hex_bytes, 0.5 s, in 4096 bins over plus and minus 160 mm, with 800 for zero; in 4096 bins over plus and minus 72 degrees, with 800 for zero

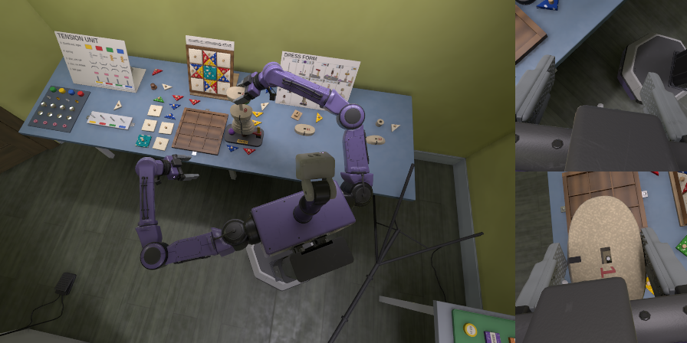R -88 942 734, -70 71 12, 17 1 99, 77. L -307 1083 439, 64 71 30, 42 0 -91, 89. Base. Camera 1331, -1 93 36, 100 1 0

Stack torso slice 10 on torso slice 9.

7A67FA85380080080047C8008008008008008000ED800800800
